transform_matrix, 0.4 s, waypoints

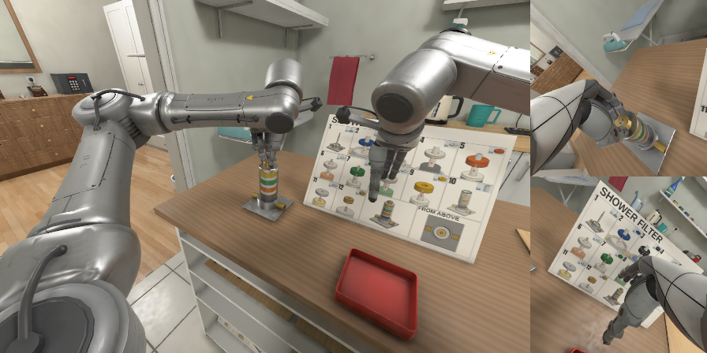R 607 86 1045, 0 0 -100, 100 0 0, 104, tips 9 -10 133, 25 112 135, 7 113 135, -11 113 131. L 577 364 1043, 0 -1 -100, -51 -86 1, 21, tips 15 -31 134, 28 -68 136, 8 -69 135, -11 -47 60. Head 35 28. Camera 129 55 1281, 72 51 -47, 58 -81 0
right matrix: 0.000 1.000 -0.002 0.607 1.000 0.000 -0.002 0.086 -0.002 -0.002 -1.000 1.045; gripper: 0.104; thumb: 0.009 -0.010 0.133; index: 0.025 0.112 0.135; middle: 0.007 0.113 0.135; ring: -0.011 0.113 0.131
left matrix: 0.860 -0.510 0.000 0.577 -0.510 -0.860 -0.006 0.364 0.003 0.006 -1.000 1.043; gripper: 0.021; thumb: 0.015 -0.031 0.134; index: 0.028 -0.068 0.136; middle: 0.008 -0.069 0.135; ring: -0.011 -0.047 0.060
head: 0.619 0.489

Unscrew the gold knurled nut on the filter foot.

right matrix: 0.001 1.000 -0.002 0.608 1.000 -0.001 -0.001 0.086 -0.001 -0.002 -1.000 1.044
left matrix: 0.940 -0.341 -0.001 0.579 -0.341 -0.940 0.001 0.363 -0.002 0.000 -1.000 1.044; gripper: 0.007; thumb: 0.024 -0.080 0.106; index: 0.021 -0.039 0.122; middle: 0.005 -0.043 0.121
